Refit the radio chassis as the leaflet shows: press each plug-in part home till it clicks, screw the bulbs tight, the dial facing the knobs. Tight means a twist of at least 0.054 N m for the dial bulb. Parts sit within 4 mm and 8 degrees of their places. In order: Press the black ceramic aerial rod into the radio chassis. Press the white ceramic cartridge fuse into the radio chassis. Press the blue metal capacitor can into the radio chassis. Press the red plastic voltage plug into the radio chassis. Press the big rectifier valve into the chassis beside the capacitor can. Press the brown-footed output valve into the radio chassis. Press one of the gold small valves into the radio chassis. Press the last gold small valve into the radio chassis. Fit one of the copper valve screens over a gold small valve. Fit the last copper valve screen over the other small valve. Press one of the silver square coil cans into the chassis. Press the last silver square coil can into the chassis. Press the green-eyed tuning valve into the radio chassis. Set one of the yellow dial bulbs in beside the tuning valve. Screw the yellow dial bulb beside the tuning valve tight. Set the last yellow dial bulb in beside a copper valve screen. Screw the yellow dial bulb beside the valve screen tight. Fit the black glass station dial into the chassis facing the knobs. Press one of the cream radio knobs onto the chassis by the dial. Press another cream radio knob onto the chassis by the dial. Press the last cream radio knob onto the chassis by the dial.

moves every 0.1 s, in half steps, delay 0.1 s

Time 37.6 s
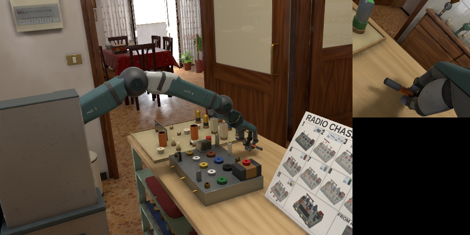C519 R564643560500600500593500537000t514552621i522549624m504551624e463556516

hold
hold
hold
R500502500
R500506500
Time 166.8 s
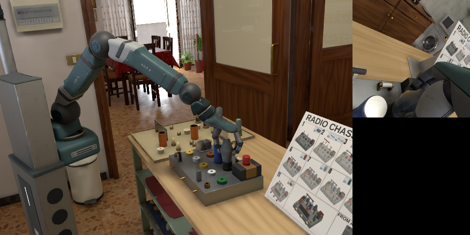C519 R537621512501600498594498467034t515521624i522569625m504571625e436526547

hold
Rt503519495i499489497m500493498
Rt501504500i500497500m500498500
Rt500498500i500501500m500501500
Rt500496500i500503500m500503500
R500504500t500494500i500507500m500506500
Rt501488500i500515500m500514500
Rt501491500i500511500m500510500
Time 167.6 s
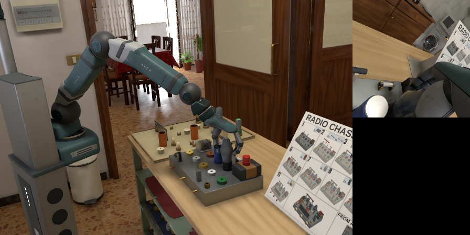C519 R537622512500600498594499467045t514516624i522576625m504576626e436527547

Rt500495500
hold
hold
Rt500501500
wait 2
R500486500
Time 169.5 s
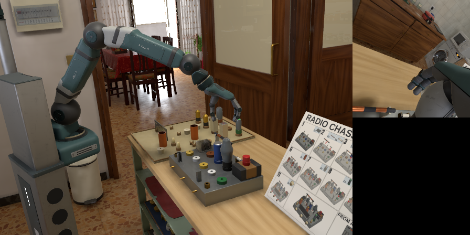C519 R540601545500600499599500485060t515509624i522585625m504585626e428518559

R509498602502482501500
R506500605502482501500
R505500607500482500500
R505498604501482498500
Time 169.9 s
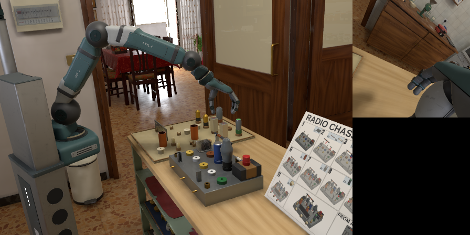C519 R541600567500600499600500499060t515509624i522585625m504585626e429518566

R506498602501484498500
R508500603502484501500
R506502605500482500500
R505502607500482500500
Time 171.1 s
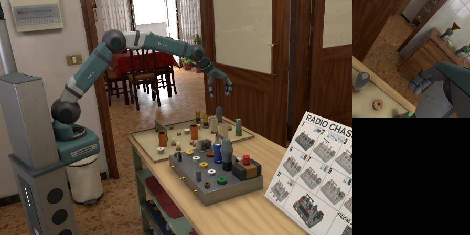C519 R545600631500600499593500536060t515509624i522585625m504585626e439529588

R504508598500486500500
R505530589500488500500
R504552574501490498500
R503566548
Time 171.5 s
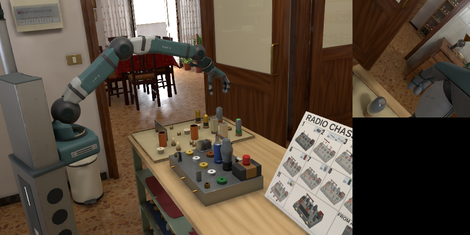C519 R546607650500600499590500544060t515509624i522585625m504585626e444538596

R501570526
R500558510500500500500
R500538503500500500500
R500520500
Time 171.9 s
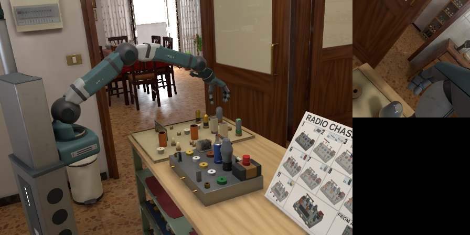C519 R547619653500600500589500545060t515509624i522585625m504585626e447543599

R498506499
hold
hold
R502510501t500505500i500495500m500495500
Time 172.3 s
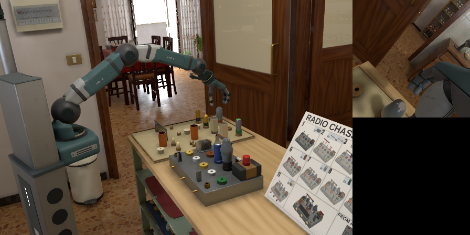C519 R547620653500600500589500545060t515509624i522585625m504585626e447543599

R502520501
R499524502t500503500i499498500m500499500
R497524500t501511499i499493499m500497499
R500526500t500504500i500497500
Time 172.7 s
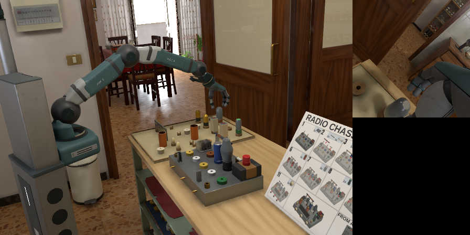C519 R547624654500600500589500545050t515515624i521579625m504581625e447545599

R500526500t500509499i500493499m500495499
R500524500t500495500i500503500m500500501
R498520499m500501501
R500514497i500504501
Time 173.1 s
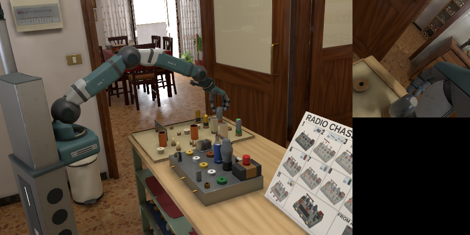C519 R547629654500600500589500545046t515517624i521578625m504579625e448546600

hold
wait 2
Rt500506501i500495500m500495500
hold
Rt500505500i500494500m500494500
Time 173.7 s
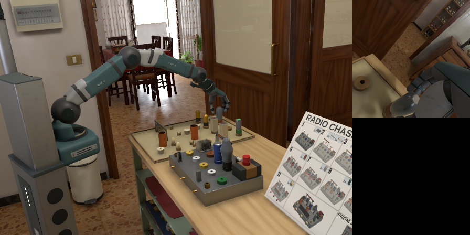C519 R547630653500600500589500545044t515517624i521577626m504576626e449547600

Rt500505500i500494500m500494500
Rt500504500i500494500m500494500
Rt500504500i500494500m500494500
Rt499505500i500494500m500494500
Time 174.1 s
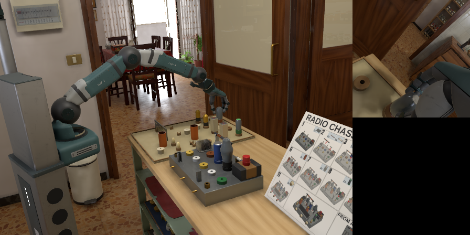C519 R547630653500600500589500545031t516523625i521569626m504569626e449547600

Rt499505500i500494500m500494500
Rt500505499i500496499m500498499
Rt502516496i500491497m500496498
Rt503525492i499486495m500493496
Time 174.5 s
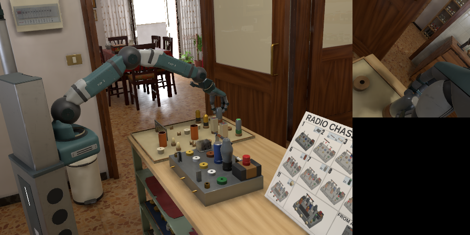C519 R547630653500600500589500545027t515523625i521566626m504566626e449547600

Rt503527491i499484494m501491496
Rt502518494i499488496m501494497
R500494500t501517495i500489496m501494498
R500488503i500489497
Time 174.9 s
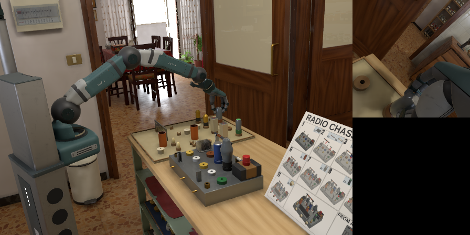C519 R547630653500600500589500545025t516525624i521566625m504566625e448547600

R499484502
R500484500
R500482500
R500480500
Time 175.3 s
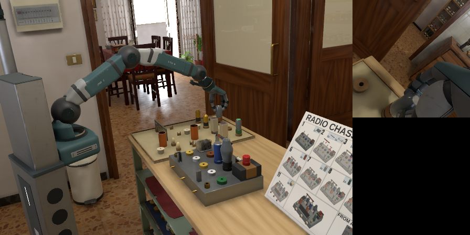C519 R547627653500600500589500545025t515526624i522566625m504566625e448545599

R498484499
hold
hold
hold
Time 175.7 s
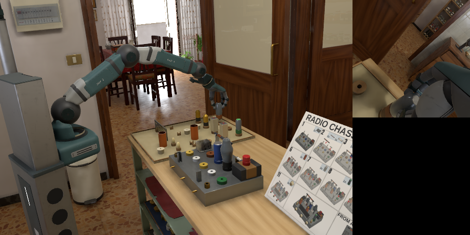C519 R546624653500600500589500545025t515526624i522566625m504566625e447544599

R500486500
R501468498
R501448498t503517496
R501434498
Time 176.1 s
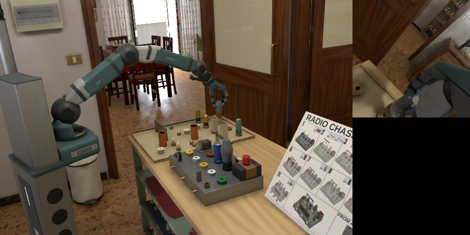C519 R547618653500600500589500545025t515525624i522566625m504566625e446543598

R498422486500502500500
R493420468500506500500
R488436440500508500500
R484462415499512502500
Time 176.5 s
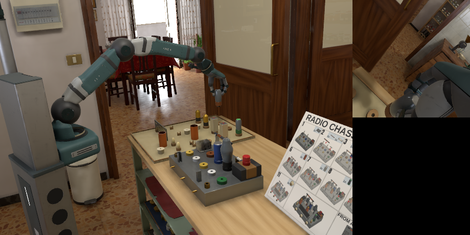C519 R545603646500600500591500542025t516525624i522566625m504566625e442534594

R482484404499514502500t501519494i499488496
R482494404500514500500t502521493i499486495m500493497
R482498401500514500500t502524493i499484495m500492497
R480498397499514502500t502524492m500491497
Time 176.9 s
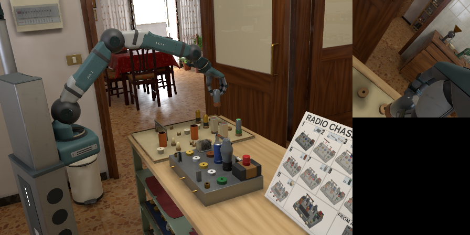C519 R541601626500600501595500532025t516526624i522566625m504566625e434525585

R478498396499516502500
R480498397499516502500
R481500398499516502500
R482500397499516502500
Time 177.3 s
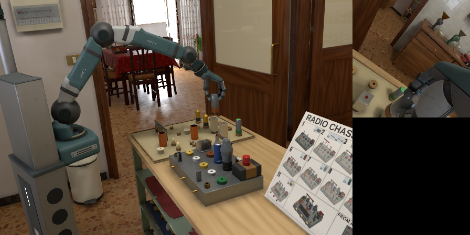C519 R536600604500600500598500521024t516526624i522566625m504566625e428518576

R481500396500518500500
R481502396500518500500
R481502396499518502500
R482502394499518502500
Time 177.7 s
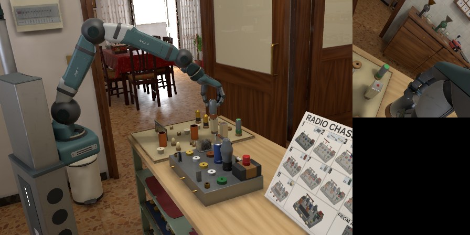C519 R532601583500600501600500507024t516526624i522566625m504566625e422515570

R484500395498518499500
R482502397498518499500
R481502398499520502500
R480504400499520502500
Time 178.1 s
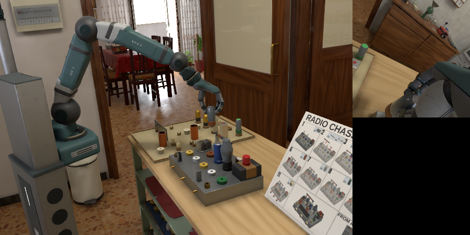C519 R528601561500600500600500493024t516526624i522566625m504566625e419513564

R482512401500520500500
R483524407500518500500
R487544432499512502500
R492556460499506502500i498483494
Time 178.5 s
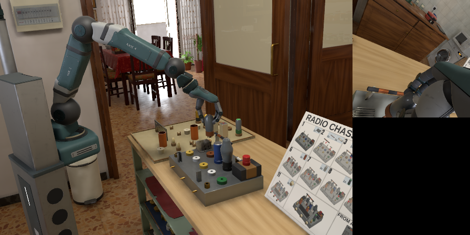C519 R525607543500600501598501481024t516526624i522566625m504566625e419513560

R497552480t501521494i498485495m501492497
R500538493t501516496i498488497m501494498
R500522497
hold
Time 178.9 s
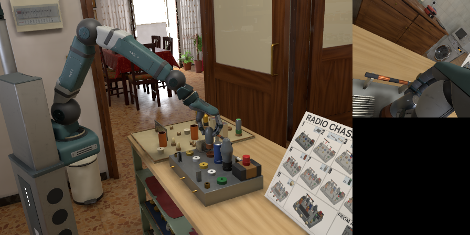C519 R525615541499600500598501480025t516526624i521566626m504566625e423515558

hold
hold
R501500498501502498500
R502500497
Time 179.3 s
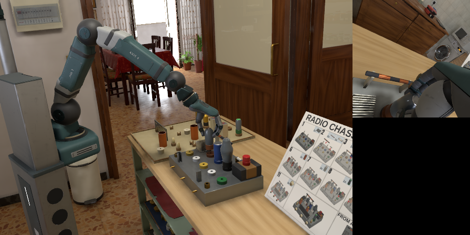C519 R525615541500600500598500479025t516525624i521566626m504566625e423515558

R502500497500502500500
R502502497502502501500
hold
R501504498
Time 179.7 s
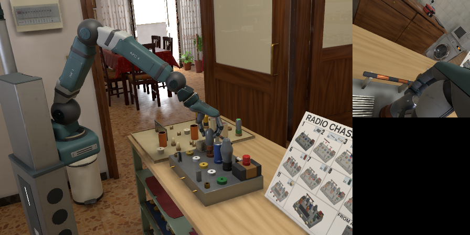C519 R525616540499600501597501478025t516525624i521566626m504566625e424516558

R500504500
R500504500
R500502500
R500502500
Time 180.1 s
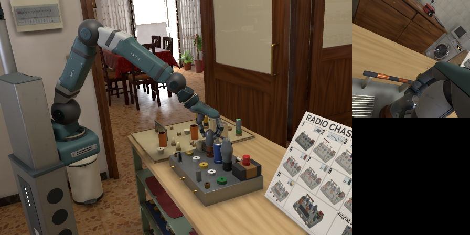C519 R525617540499600501597501478025t516525624i521566626m504566625e424516558

R500504500
R502504501
R500504500
R500504500
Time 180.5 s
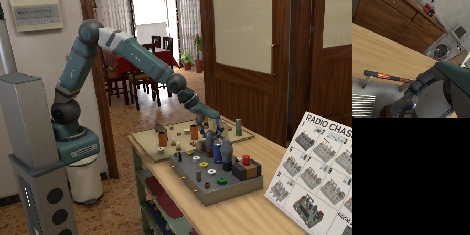C519 R525618540499600501598501478025t516525624i521566626m504566625e425516558

R500506500
R500506500
R498506499t500518495i500488496
R498506499t501521494i500486495m501493497
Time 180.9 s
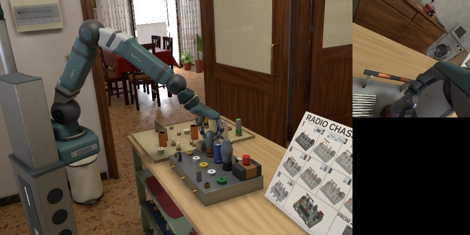C519 R525618540500600501597501478025t516525624i521565626m504566625e425516558

R500508500t501524493i499485495m501492497
R500508500t502525492i499484495m500491497
R500500500
R500500500500500500500
R500500500
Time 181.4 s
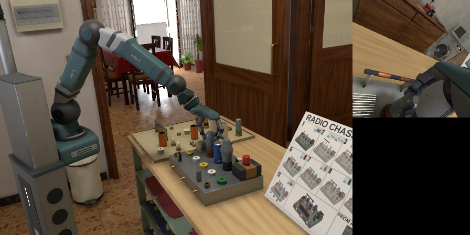C519 R525618540499600501597501478025t515526624i521565625m504566625e425517558

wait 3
Rt502522493i499486495m501492497
R500502500t502517495i499489496m501494497
hold
R500504500m501494498
R500506500
R500506500t502520495i499488496
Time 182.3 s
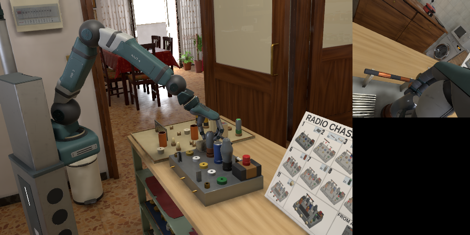C519 R525619540500600501597500478025t515526624i521565625m504566625e425517558

R500508500t502522493i499486495m500492497
R500510500t503525492i499484495m500491497
R500510500
R500510500
R500512500
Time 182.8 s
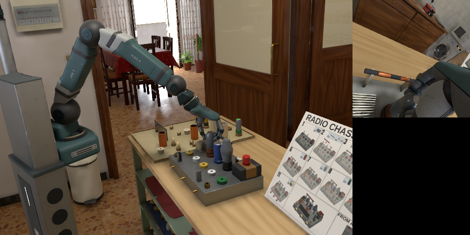C519 R525619540500600501597500478024t516526624i521565625m504566625e425517558

R500512500
R500512500
R500514500
hold
R500512500
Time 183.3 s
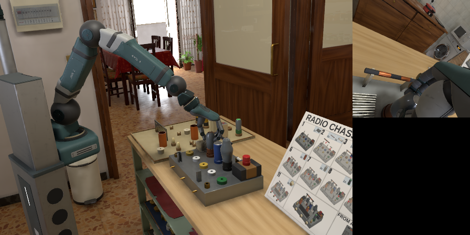C519 R525620540500600501597500478024t516526624i521565625m504566625e426517557

R500512500
R500512500
R500514500
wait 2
R500506500
R500500500
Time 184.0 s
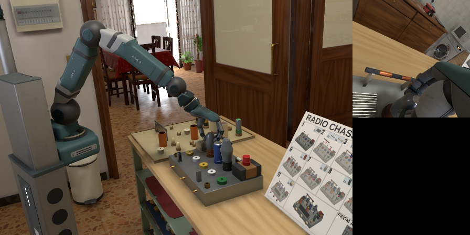C519 R525620540500600501597500478024t516526624i521565625m504566625e426517558

R500500500
hold
Rt501517496i499488497m501494498
Ri499489497
Rt501513497i499491497m501495498
Rt500505499i500497499m500498499
Rt500499500i500501500m500501500
Rt500497500i500503500m500503500
Rt500496500i500505500m500505500
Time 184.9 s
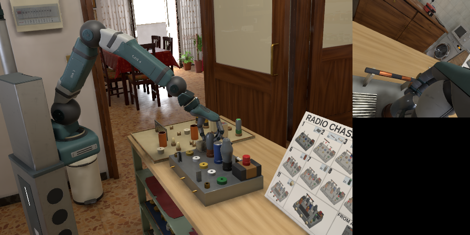C519 R525620540500600501597501478028t516524624i521567625m504567625e426517558

Rt500491500i500511500m500511500
Rt500493500i500509500m500509500
Rt500496500m500505500
Ri500501500
